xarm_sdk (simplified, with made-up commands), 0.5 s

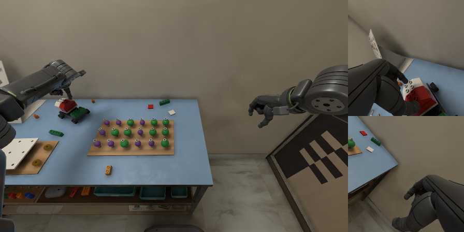R 432 -270 205, 0 -1 -100, 99 17 -1, 26, tips 13 13 105, 13 66 105, 5 37 62, -8 33 56, -18 33 50. L 655 528 129, 8 18 -98, -36 -91 -20, 25, tips 13 -14 104, 13 -66 105, 5 -37 62, -8 -34 56, -18 -33 50. Base. Head 0 46. Camera 134 0 526, 70 0 -72, 0 -100 0
right.set_servo_cartesian([432.1, -270.1, 204.7, -179.7, 0.3, 99.9])
right.set_gripper_position(272)
right.move_thumb(12.7, 12.8, 104.5)
right.move_index(12.6, 65.8, 105.0)
right.move_middle(5.4, 36.6, 62.1)
right.move_ring(-8.3, 33.5, 55.8)
right.move_little(-18.1, 32.9, 50.1)
left.set_servo_cartesian([655.4, 528.2, 129.5, -168.6, -0.5, -21.4])
left.set_gripper_position(262)
left.move_thumb(12.7, -13.7, 104.1)
left.move_index(12.8, -65.6, 105.3)
left.move_middle(5.0, -36.6, 62.3)
left.move_ring(-8.1, -33.8, 55.7)
left.move_little(-17.9, -32.9, 50.2)
base.move(0.0, 0.0, 0.0)
head.move(-0.1, 45.8)

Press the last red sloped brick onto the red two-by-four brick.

right.set_servo_cartesian([432.2, -270.4, 204.6, -179.7, 0.2, 99.9])
right.set_gripper_position(271)
right.move_thumb(12.7, 12.9, 104.6)
right.move_index(12.9, 64.9, 105.3)
right.move_middle(4.9, 36.6, 61.9)
right.move_ring(-8.4, 33.4, 55.2)
right.move_little(-17.9, 32.9, 49.6)
left.set_servo_cartesian([649.6, 506.1, 101.7, -159.3, -1.2, -21.4])
left.set_gripper_position(266)
left.move_thumb(12.9, -13.3, 104.1)
left.move_index(12.9, -65.5, 105.2)
left.move_middle(4.5, -36.7, 62.2)
left.move_ring(-8.1, -33.8, 55.8)
left.move_little(-17.3, -32.9, 49.7)
base.move(-0.1, 0.0, 0.0)
